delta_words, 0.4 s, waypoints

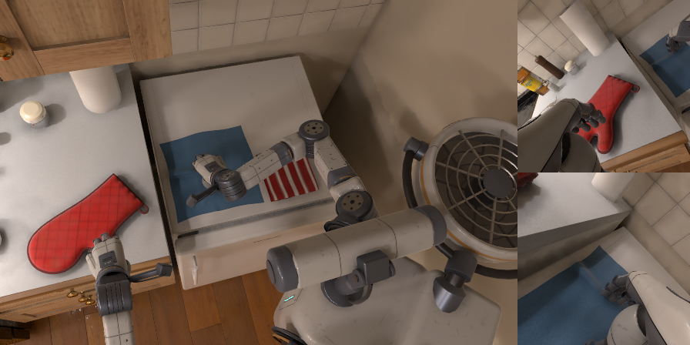R 8 1227 455, -1 100 1, -51 -1 86, 67, tips 15 9 124, 21 91 125, 4 92 125, -13 92 122, -28 93 108. L -177 1074 186, 0 100 0, 41 0 -91, 77, tips 15 0 124, 21 -92 126, 4 -94 125, -12 -94 122, -28 -95 107. Camera 1252, 13 92 37, 99 -14 0

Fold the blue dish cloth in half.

R right 22 up 25 away 15 ccw 1 close 16t500505500i500489500m500489500r500489500l501490502 L right 46 down 12 away 88 cw 4 close 22t500482499i500511499m500510500r500513500l500512502
